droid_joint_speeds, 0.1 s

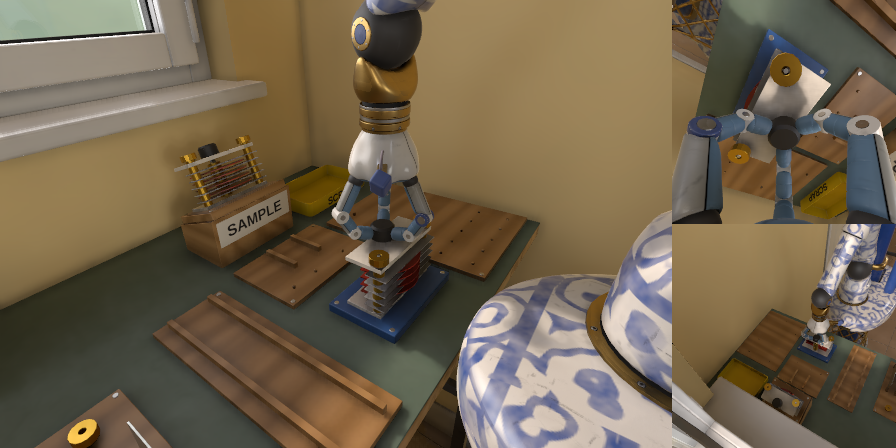R joints -11 16 -20 132 9 34 -16, 388 -39 91, 0 0 -100, 100 0 0, 29, tips 0 -23 131, 20 11 132, -20 11 132. Torso joints 505. Base. Camera 149 348 365, 56 -67 -49, -78 -62 -5

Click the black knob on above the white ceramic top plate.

[-0.01, -0.02, -0.01, 0.00, -0.02, 0.02, 0.01, 0.89, 0.000, 0.000, 0.000, 0.012, 0.006, 0.003, -0.012, 0.006, 0.003, 0.000, 0.000, 0.000, 0.00]
